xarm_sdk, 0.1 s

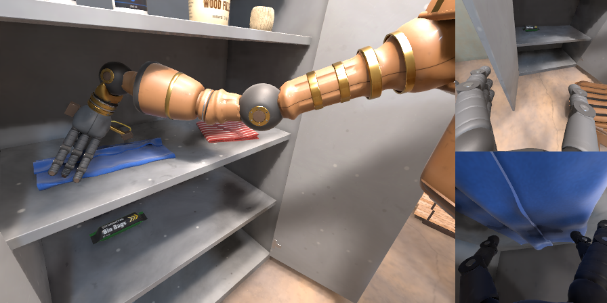R 839 -330 787, 53 20 -82, -41 91 -5, 122, tips 0 -66 145, 23 103 129, 0 74 144, -23 103 129. L 404 342 642, 42 -80 -42, -89 -46 -1, 126, tips 0 76 145, 23 -74 147, 0 -74 147, -23 -74 147. Camera 435 136 1074, 2 -89 -46, -100 -5 7
right.set_servo_cartesian([838.5, -329.5, 786.8, -176.6, 34.5, -153.8])
right.set_gripper_position(825)
right.move_thumb(0.0, -65.7, 144.5)
right.move_index(23.0, 102.6, 129.1)
right.move_middle(0.0, 74.4, 143.7)
right.move_ring(-23.0, 102.6, 129.1)
left.set_servo_cartesian([403.9, 341.6, 642.3, -178.4, -65.5, -63.9])
left.set_gripper_position(850)
left.move_thumb(0.0, 75.8, 144.9)
left.move_index(23.0, -74.1, 146.5)
left.move_middle(0.0, -74.1, 146.5)
left.move_ring(-23.0, -74.1, 146.5)

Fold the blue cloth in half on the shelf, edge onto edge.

right.set_servo_cartesian([834.7, -338.7, 809.3, -177.4, 34.6, -152.8])
right.set_gripper_position(820)
right.move_thumb(0.0, -67.7, 144.5)
right.move_index(23.0, 102.9, 128.8)
right.move_middle(0.0, 72.4, 144.7)
right.move_ring(-23.0, 102.9, 128.8)
left.set_servo_cartesian([403.8, 341.7, 642.4, -178.4, -65.5, -63.9])
